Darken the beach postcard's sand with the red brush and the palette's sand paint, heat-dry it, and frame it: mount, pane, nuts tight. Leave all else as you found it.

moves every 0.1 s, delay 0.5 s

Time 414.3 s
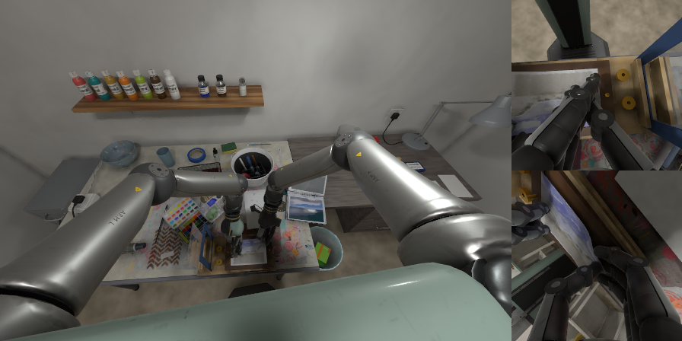C552 R509702313480581444554556562000t500498641i523505645m500509647r477506646e562580327 L477699302496582443400500508000t500478643i523497654m500468658r477491655e442586307 E491552

L495505499r500500501
hold
Ri500495498m500480489
hold
R499499499t500508495i500496498m500485492 Lr500503499
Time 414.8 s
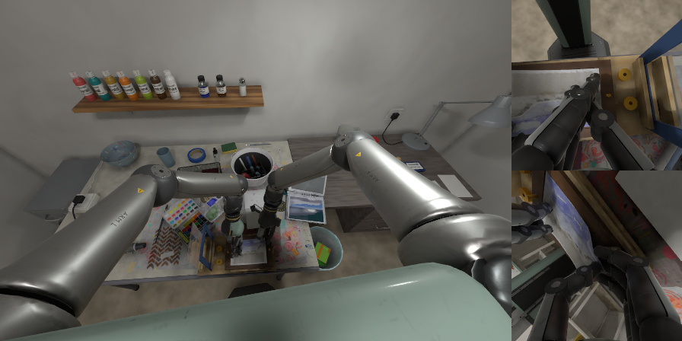C552 R509702314480581444554556562000t500498641i523505645m500509647r477506646e562580328 L477700302496582443400501508000t500478643i523497654m500468658r477491655e443587307 E491552

R497497497t500503499i500499500m500495498r500499500
R496496495t500499500i500501500m500501500r500501500 Lr500502499
R497497496 Lr500499500
R499499499t500499500r500500499 Lr500498500
R502499501t500498500i500501500m500500499
R503499503t500496500i500503499m500502499r500502499
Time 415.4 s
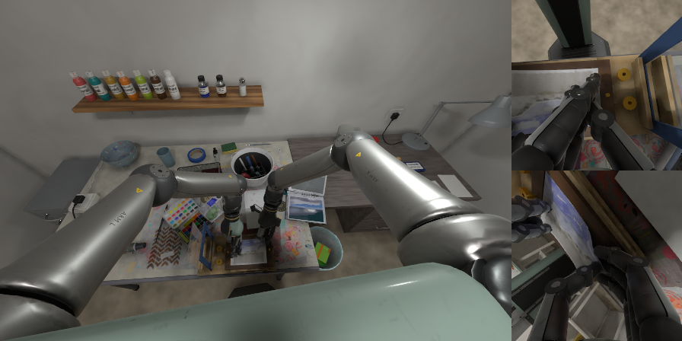C552 R509701314480581444554556562000t500498640i523505646m500510647r477506646e562579328 L476700302497582443400501508000t500478643i523497654m500468658r477491656e442587307 E491552

R504499505t500490502i500508500m500506499r500508500
R506500506t500486504m500507500
R508499507t500487503i500506501m500509500 Lr500501500
R509498509t500493503m500509501
R510497508t500497501m500508500
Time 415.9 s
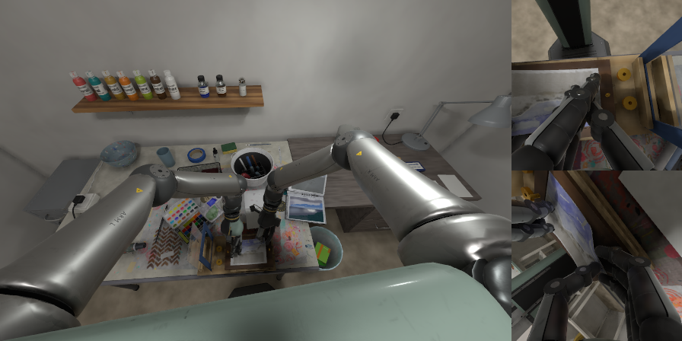C552 R509700314480581444554556562000t500496641i523507646m500512647r477508646e562579328 L477700302497582443400502508000t500478643i523497654m500468658r477490655e442587307 E491552

R511495508m500508501
R512489509m500508500 Lr500503499
R512484508m500507501
R513483508 Lr500501500
R508486504m500504501 Lr500501500
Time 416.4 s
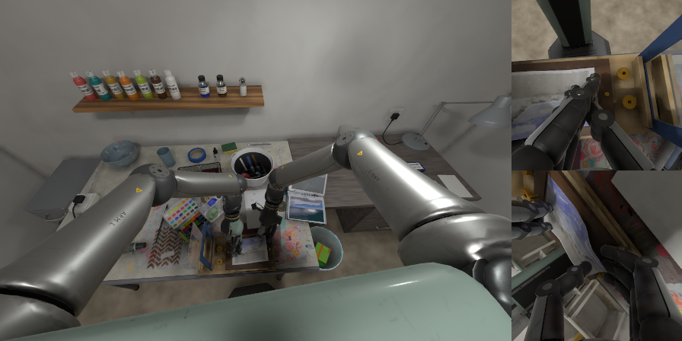C552 R510700316480580444554557562013t500483644i523515646m500514646r477516646e563579328 L477700302497582443400502508000t500478643i523497654m500468658r477489656e442586307 E491552

R503492501 Lr500498501
Rm500499500
Rm500498500 Lr500496501
R499499499m500497500 Lr500495501
Rm500496500 Lr500495501
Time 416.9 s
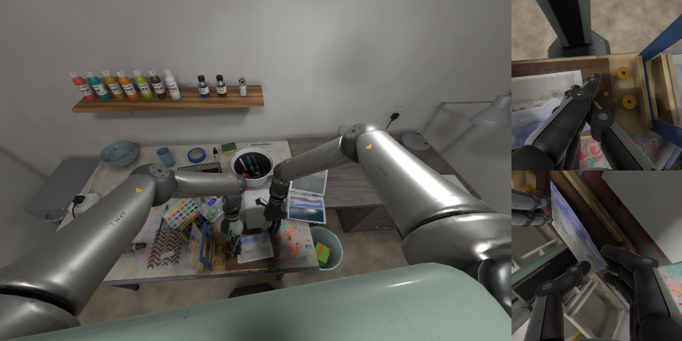C552 R515694319480581445554556562021t500482645i523515646m500521647r477516646e568572329 L476700302496582443400501508000t500478643i523497654m500468658r477494655e442587306 E491552

Rm500496500 Lr500495501
Lr500494501
Rm500497499
hold
Lr500494502
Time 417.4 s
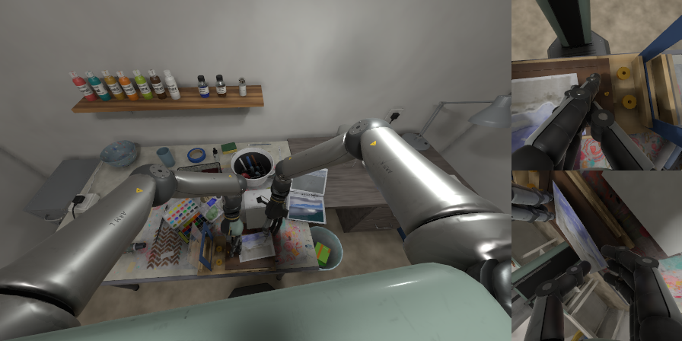C552 R516693319480581444554556562020t500482645i523515646m500521647r477516646e568572330 L476700302496582443400501508000t500478643i523497654m500468658r477494655e442587307 E491552

Lr500494502
hold
Lr500493502
R499500499
R498500498m500500501
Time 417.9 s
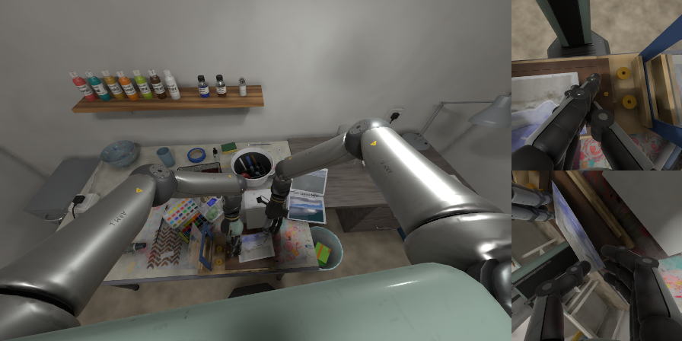C552 R516693319480581444554556562016t500482645i523515646m500516646r477516646e568572330 L476700302496582443400501508000t500478643i523497654m500468658r477493654e442587307 E491552

R497500497
R496500496 Lr500492502
R497500495m500501500 Lr500491502
R497500495
R497500496 L499504496
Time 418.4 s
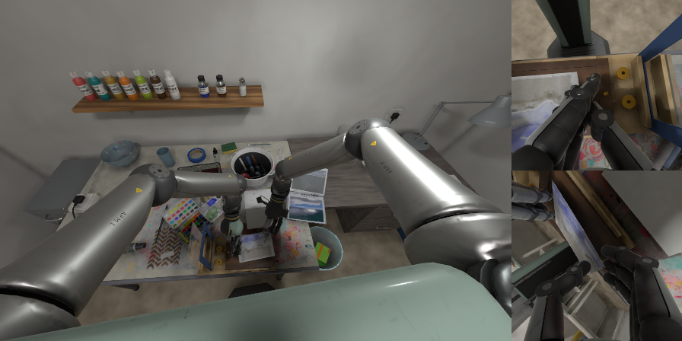C552 R516693319480581444554556562015t500482645i523515646m500516646r477516646e568572330 L476700302496582443400501508000t500478643i523497654m500468658r477493655e442587307 E491552

Lr500490502
R498499498
hold
hold
Rm500499499 Lr500489501
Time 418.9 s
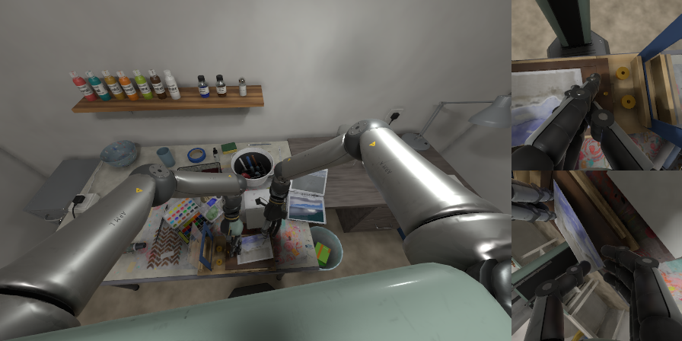C552 R514693318480581444554556562016t500482645i523515646m500517647r477516646e567572329 L476700302496582443400501508000t500478643i523497654m500468658r477493655e442587307 E491552

hold
R500500500t500501500m500498499
Rt500506498i500497499m500496499r500497499 Lr500488501
R500501500t500512495i500494498m500493498r500494498 Lr500487501
R501501500t500515494i500492498m500492498r500492498 Lr500487501
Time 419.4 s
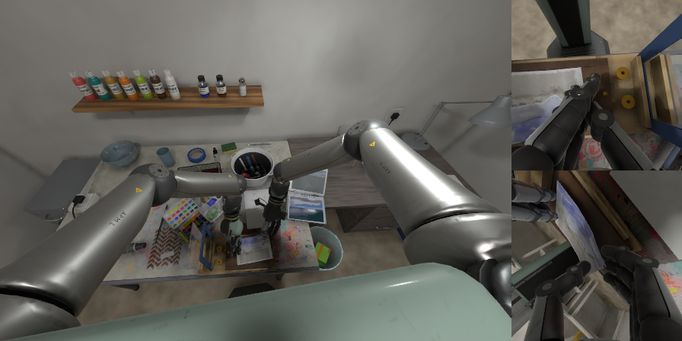C552 R514693317480581444554556562017t500482645i523515646m500517647r477516646e567572329 L476700302496582443400500508000t500478643i523497654m500468658r477493656e442587307 E491552

R501501500t500512495i500494498m500493498r500494498 Lr500486501
R501501500r500496498 Lr500486501
R500501500t500506497i500497499m500495498r500497499 Lr500486500
R500501499m500494497r500498499 Lr500484500
Rt500508497i500495499m500491497r500495499 Lr500483500
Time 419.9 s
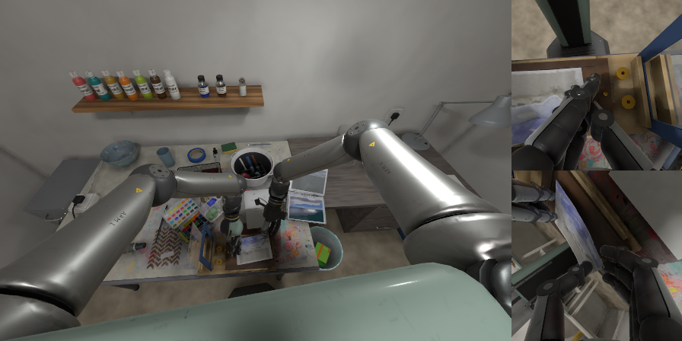C552 R514693317480581444554556562008t500487643i523513645m500513645r477514645e567573329 L476700302496582443400500508000t500478643i523497654m500468658r477493655e442587306 E491552

R500500499m500490497 Lr500480501
Lr500486502
Rt500507497i500497500m500488496r500497500
R500499499t500507497m500487495 Lr500489503
Rt500508497i500497499m500486495r500498500 Lr500489504
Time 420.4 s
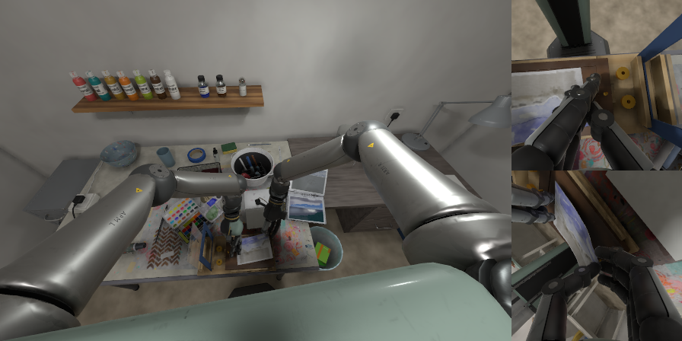C552 R514694318480581444554556562000t500496639i523506643m500510645r477506643e567573329 L476700302496582443400500508000t500478643i523497654m500468658r477490654e442587306 E491552

Ri500497499r500498500
Rt500509496m500485494 Lr500489504
Ri500497499m500484493r500498499 Lr500489503
hold
Rt500509495i500496499m500483493r500498500 Lr500489503
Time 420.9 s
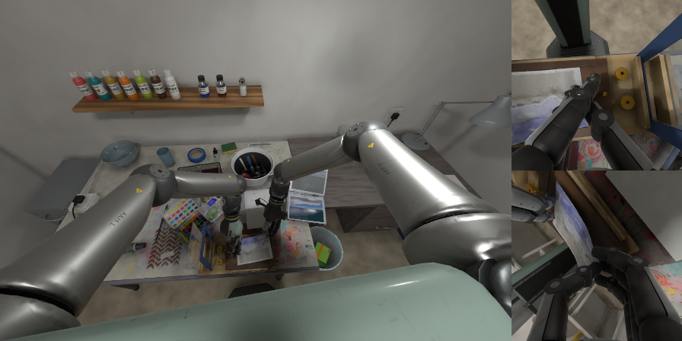C552 R514694318480581444554556562000t500498640i523502643m500510646r477501643e567573329 L476701302496582443400500508000t500478643i523497654m500468658r477488653e442587306 E491552

L501500496
L502496496r500489503
Rt500510495m500483492 L502496497r500489502
Lr500492501
R498499498 Lr500499500
R496500497 Lr500502500
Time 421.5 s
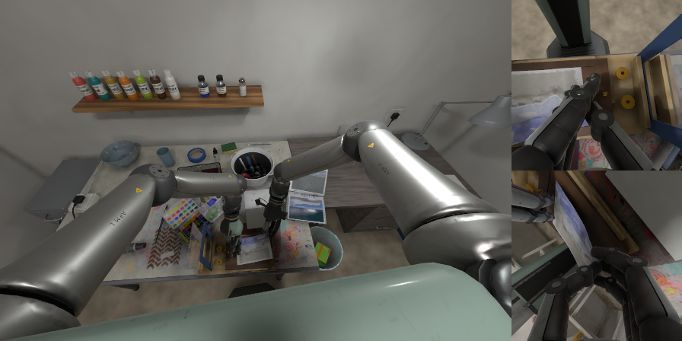C552 R514694318480581444554556562000t500498641i523501643m500510647r477499642e567573329 L476700302496582443400500508000t500478643i523497654m500468658r477490655e442586307 E491552

R494500496 Lr500504500
R493501496m500482491 Lr500502500
R492501496 Lr500508498
R493501496 Lr500506499
R494500497
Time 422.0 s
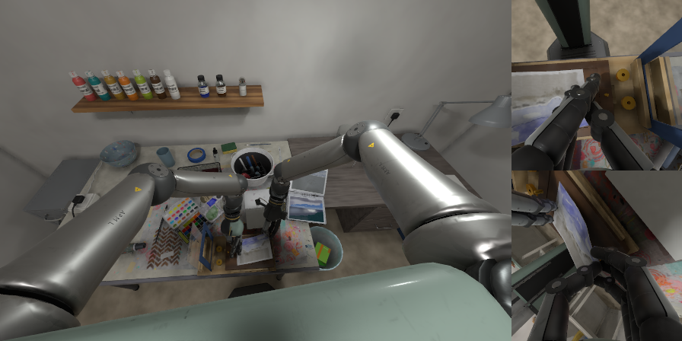C552 R514694317480581444554556562000t500499641i523501644m500510647r477498642e567573329 L477699301496582443400500508000t500478643i523497654m500468658r477480657e442586306 E491552

R496500497 Lr500498500
Lr500498500
R499499498 Lr500498500
L500499499
Lr500496501
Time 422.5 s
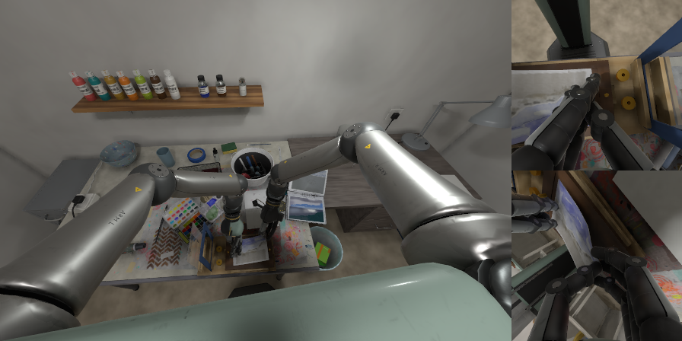C552 R511695316480581444554556562000t500499641i523501644m500510647r477498642e565574329 L477699301496582443400500508000t500478643i523497654m500468658r477490656e442586306 E491552

R500500499t500509496m500481491r500499500
R500501499 Lr500495501
R500503499 Lr500496501
R500505499i500495498m500480490
R501506499
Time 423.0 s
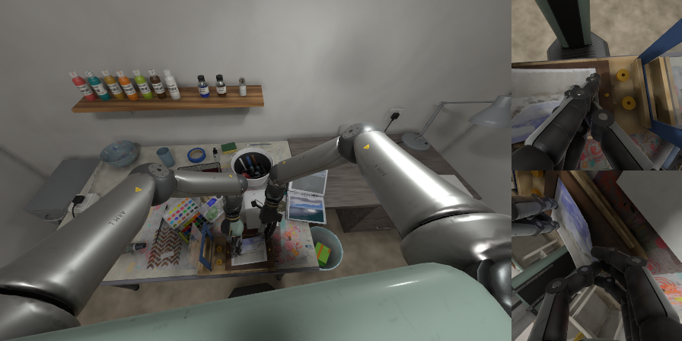C552 R510695316480581445554556562000t500499641i523501644m500510647r477498642e565574329 L477699301496582443400500508000t500478643i523497654m500468658r477495655e442586306 E491552

R501507499 Lr500496500
R501507499
R501506499
R502505499 Lr500498500
R502504498m500479489r500499500
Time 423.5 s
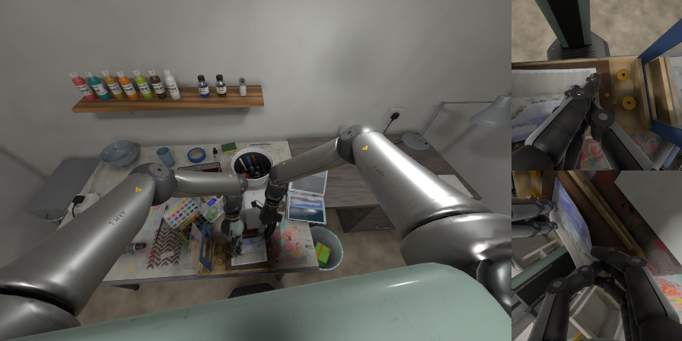C552 R510696316480581444554556562000t500499641i523501644m500510647r477497642e564575329 L477699301496582443400500508000t500478643i523497654m500468658r477491656e442586306 E491552

R501503498
R500501499 Lr500496501
R500500499
Lr500495501
Lr500496501
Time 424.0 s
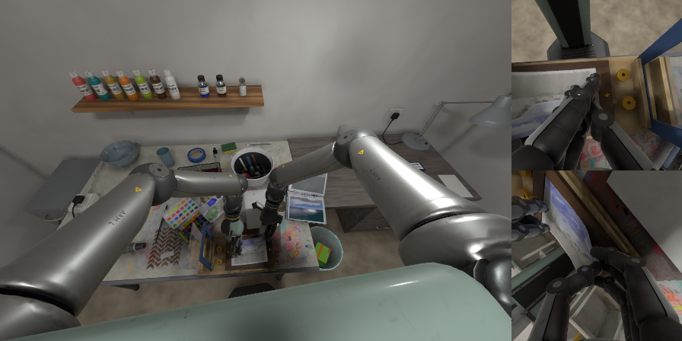C552 R511700316480581444554556562000t500499641i523501644m500510647r477497642e563578328 L477699301496582443400500508000t500478643i523497654m500468658r477494655e442586306 E491552

Lr500496500
Lr500497500
R498500499i500497499m500478489 Lr500499500
Lr500501500
R497500498
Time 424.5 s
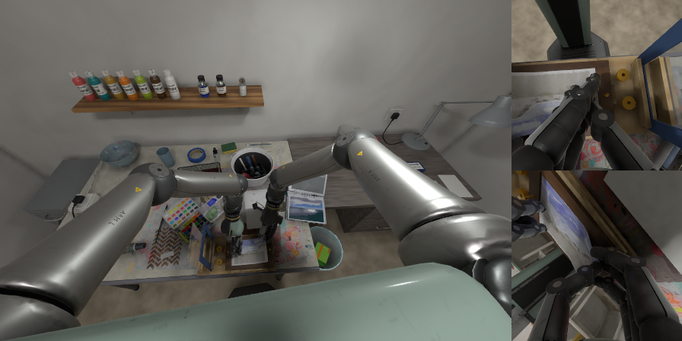C552 R511701316480581444554556562000t500499641i523500644m500510647r477496642e563579328 L477699301496582443400500508000t500478643i523497654m500468658r477492656e442586306 E491552

hold
R499499499
Rt500508497m500477488
hold
hold
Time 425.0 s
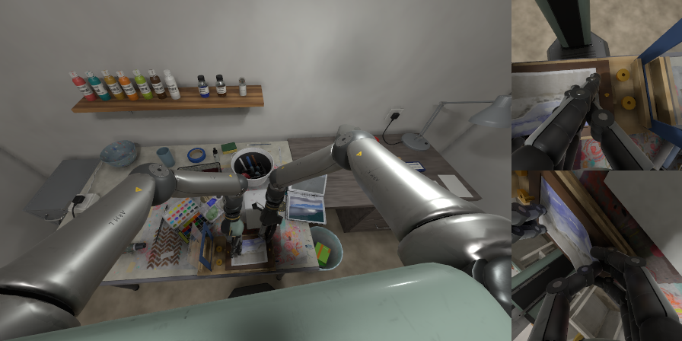C552 R510701316480581444554556562000t500499641i523500644m500510647r477496642e562579328 L477699301496582443400500508000t500478643i523497654m500468658r477490656e442586306 E491552

R500498499
R500496499
R501493499
R501492499
R501492498
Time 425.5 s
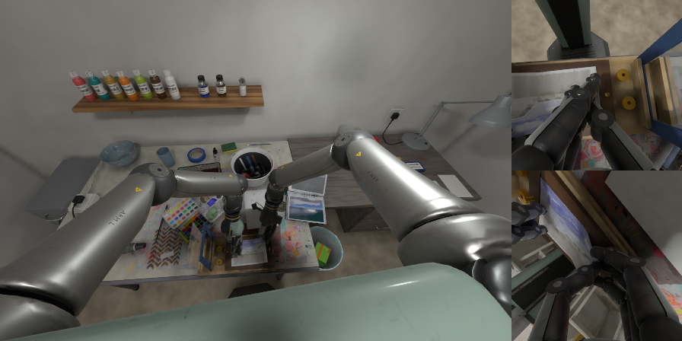C552 R510701316480581444554556562000t500499642i523500644m500510648r477496642e562579328 L477699301496582443400500508000t500478643i523497654m500468658r477491656e442586306 E491552

R502493498
R504494499
R505494499t500509496m500476487
R505495499
R504496500
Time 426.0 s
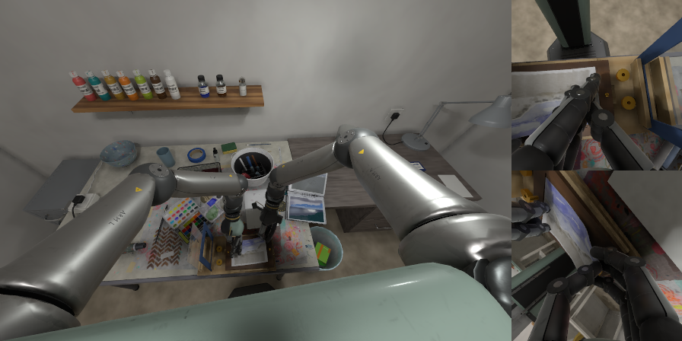C552 R510699316480581444554556562000t500499642i523500644m500510648r477496642e564577328 L477699301496582443400500508000t500478643i523497654m500468658r477491656e442586306 E491552

hold
hold
hold
L497499502
L494499505
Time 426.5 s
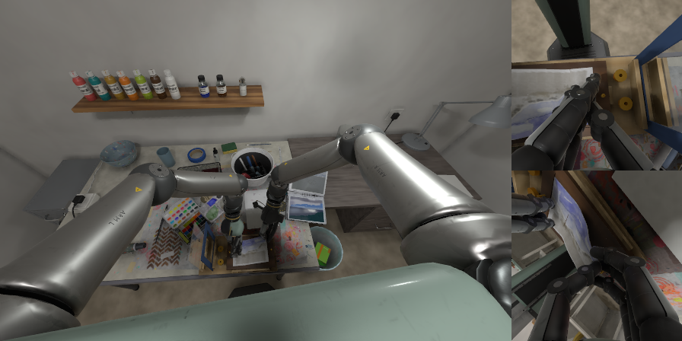C552 R512696316480581444554556562000t500499642i523500644m500509648r477496642e566575329 L477699301496582443400500508000t500478643i523497654m500468658r477491656e442586306 E491552

L491499508
L489499510
L490499509
Ri500498500 L493501506
L496503503
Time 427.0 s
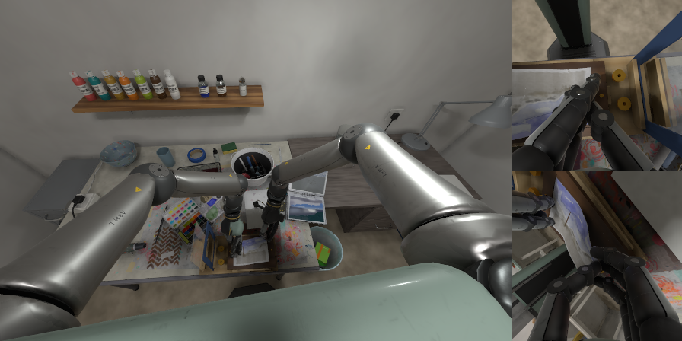C552 R512696316480581444554556562000t500499642i523500644m500509648r477496642e566575329 L476699302496582443400500508000t500478643i523497654m500468658r477491656e442586307 E491552

L499505500
L499505499r500498500
L499506499
L498507499r500498500
Lr500497501
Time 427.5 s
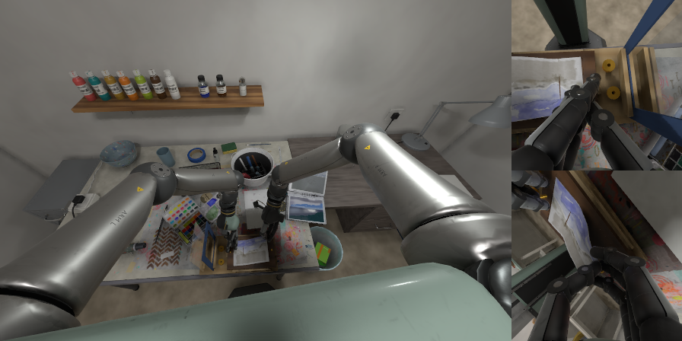C552 R512696316480581444554556562000t500499642i523500645m500509648r477496642e566575329 L471700307496582443400500508000t500478643i523497654m500468658r477491656e444586306 E491552

Lr500497501
Lr500496501
hold
R499497499
R498496499 Lr500495501
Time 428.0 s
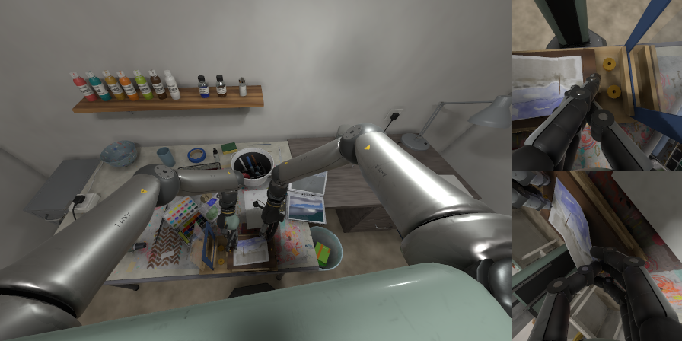C552 R512696316480581445554556562000t500498642i523500645m500509648r477496642e566575329 L472700308496582443400501508000t500478643i523497654m500468658r477493655e444587307 E491552

R497494500
R495493500 Lr500494501
R495493499
R495494499
R495495500 Lr500496501
R495495500
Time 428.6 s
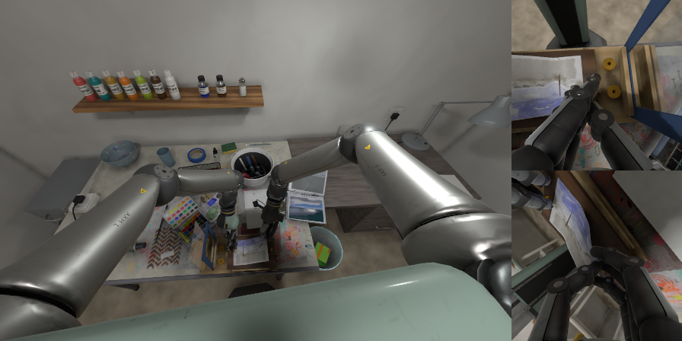C552 R511695316480581445554556562000t500498642i523500645m500509648r477496642e565574330 L472700308496582443400501508000t500478643i523497654m500468658r477493655e444587307 E491552

R495494499
R495494499t500508496i500497498
R496496500
R497497500
hold
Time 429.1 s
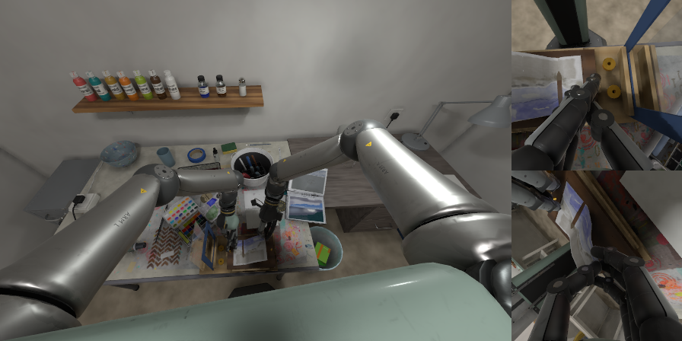C552 R509692316480581444554556562000t500499642i523501645m500509648r477496642e565572330 L471700308496582443400501508000t500478643i523497654m500468658r477492655e444587307 E491552

hold
hold
Lr500496502
hold
R499499501 Lr500493502
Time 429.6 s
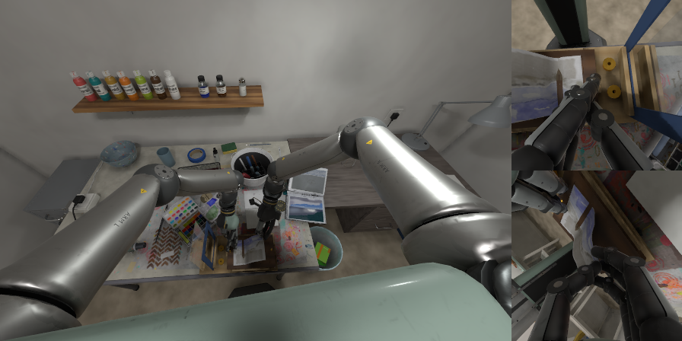C552 R507690316480581444554556562000t500498642i523502645m500509648r477496642e565571331 L472700308496582443400501508000t500478643i523497654m500468658r477492655e444587307 E491552

hold
Lr500492502
hold
Lr500492501
Lr500491501
R499497500
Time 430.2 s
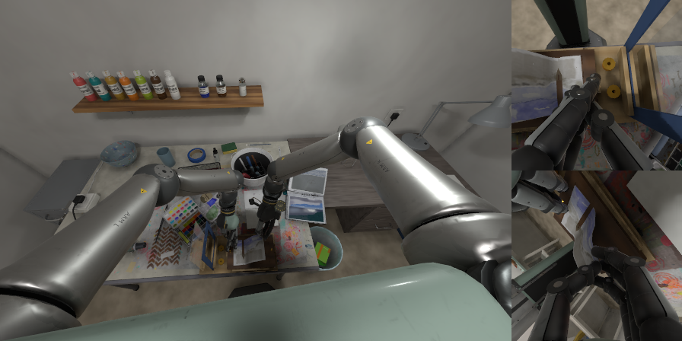C552 R507690316480581444554556562000t500498642i523502646m500509648r477496642e565571331 L471700308496582443400501508000t500478643i523497654m500468658r477493655e444587307 E491552

R498495500
R497494501 Lr500489501
R498494501t500508497i500495497m500477487
hold
R500497501 Lr500488501
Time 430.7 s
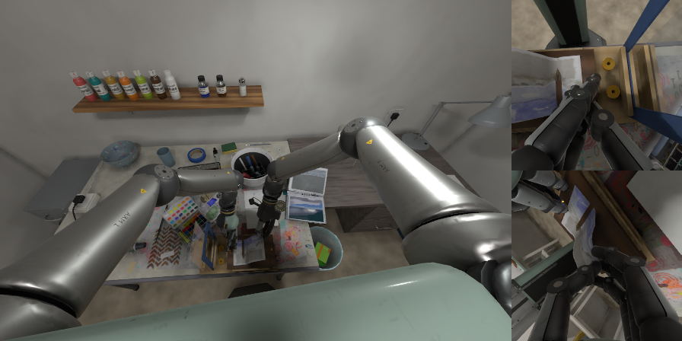C552 R507690316480581444554556562000t500498642i523502646m500509648r477496642e565571331 L471700308496582443400501508000t500478643i523497654m500468658r477493655e444587307 E491552

Rt500510495i500492496m500477487r500498499 Lr500488501
Lr500487501
Lr500487500
R500498500
R500497500 Lr500487500
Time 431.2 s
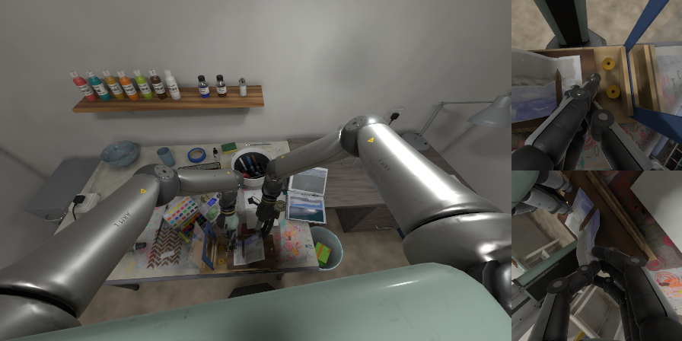C552 R506688316480581444554556562000t500497643i523500644m500509648r477496642e565570331 L471700308496582443400501508000t500478643i523497654m500468658r477493655e444587307 E491552

R500496500 Lr500489500
R501495500
R501496500
Lr500492503
hold
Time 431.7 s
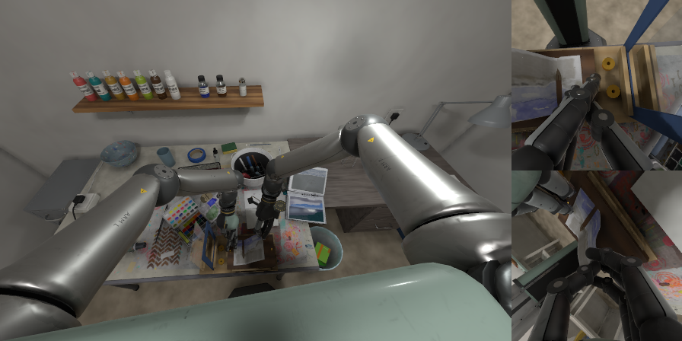C552 R506688316480581444554556562000t500497643i523495642m500509648r477495642e565570331 L471700308496582443400501508000t500478643i523497654m500468658r477490654e444587307 E491552

Lr500493503
Lr500492503
Lr500492503
R499500499 Lr500493503
R499500498 Lr500493503
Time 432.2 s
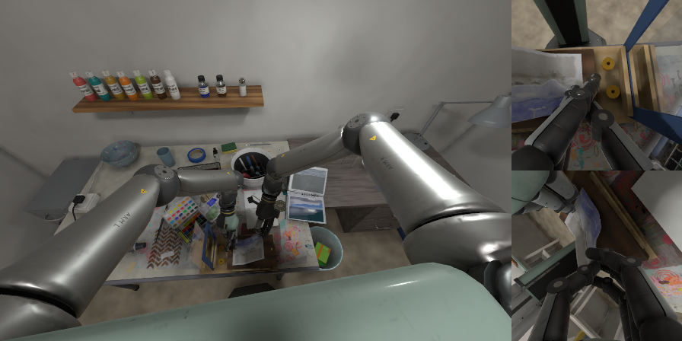C552 R506686316480581445554556562000t500497643i523494642m500509647r477495642e565569331 L471700308496582443400501508000t500478643i523497654m500468658r477489653e444587307 E491552

hold
Lr500494502
hold
Lr500494502
R500500500
